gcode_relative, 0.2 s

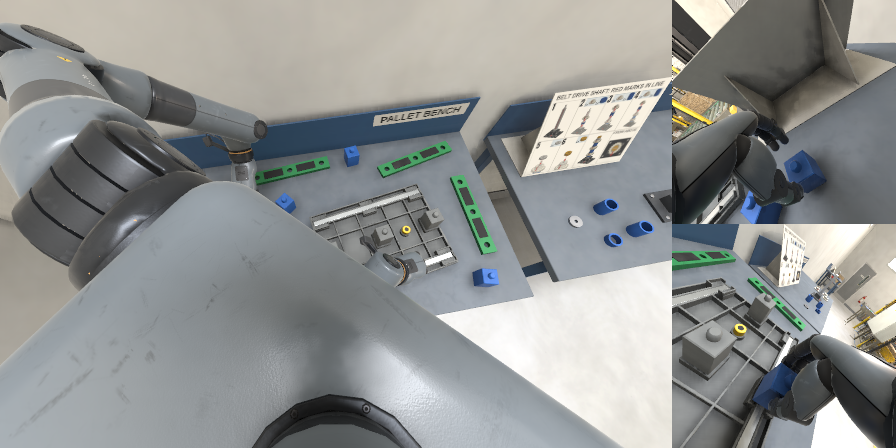R 332 -26 85, 0 1 -100, 82 -57 0, 38, tips 16 20 124, 26 74 125, 6 74 125, -14 43 57. L 240 472 98, 0 0 -100, 77 64 0, 60, tips 17 -8 123, 27 -85 125, 6 -85 124, -13 -41 66. Base. Head 36 68. Camera 97 33 810, 30 22 -93, 59 -81 0

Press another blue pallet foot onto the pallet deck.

T1 G91 G1 X0.0 Y0.0 Z0.0 A0.0 B0.0 C0.0 S23.3
T2 G91 G1 X0.4 Y-0.7 Z-1.4 A0.0 B0.0 C0.0 S61.0
